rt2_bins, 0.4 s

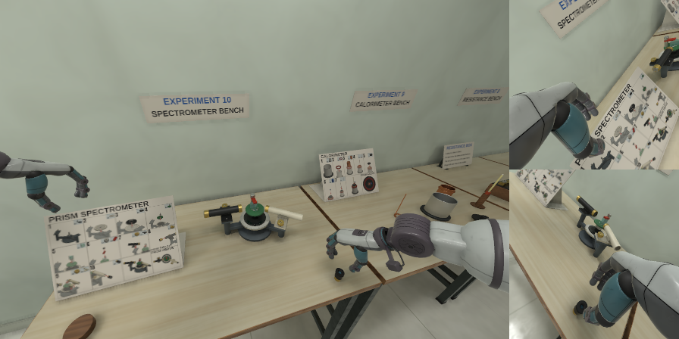R 472 -386 974, 0 0 -100, 86 51 0, 50, tips 22 23 154, 34 93 155, 9 93 154. L 662 517 1208, 0 0 -100, -94 34 0, 52, tips 21 -22 153, 33 -94 154, 9 -95 154. Base. Head -9 29. Camera 143 -14 1555, 87 -13 -48, -15 -99 0

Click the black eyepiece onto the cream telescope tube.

0 125 125 118 127 128 126 149 128 128 128 128 128 128 128 128 128 128 128 128 128 128 128 143 128 128 128 128 128 128 128 128 128 128 128 128 128 128
